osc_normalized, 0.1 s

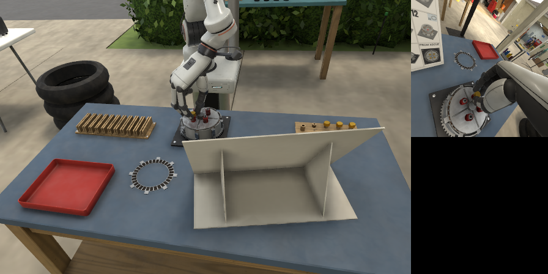R 547 87 102, 0 0 -100, 63 -77 0, 9, tips 21 51 176, 34 82 178, 9 81 177, -14 61 80, -31 60 73. Base. Camera 1305 315 636, -75 -19 -64, -19 98 -7

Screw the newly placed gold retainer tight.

[0.003, 0.002, 0.000, 0.001, -0.001, -0.281, 1.00, 0.000, 0.000, 0.000, 0.000, 0.000, 0.000, 0.000, 0.000, 0.000, 0.000, 0.000, 0.000, 0.000, 0.000, 0.000, 0.000, 0.000, 0.000]
